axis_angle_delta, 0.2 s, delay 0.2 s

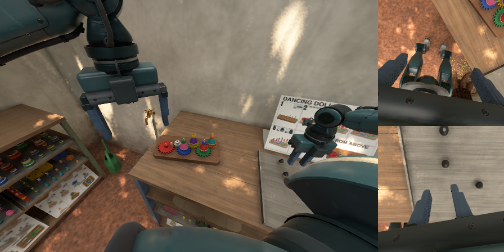R 220 -535 135, -4 2 -100, -49 -87 0, 34. L 352 -14 376, 0 0 -100, 0 -100 0, 110. Base. Camera 109 -33 548, 72 -30 -62, -39 -92 0

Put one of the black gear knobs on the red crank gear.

right position: -6.7 -5.6 -1.5; rotation: -0.29 -0.41 -0.86 3.2
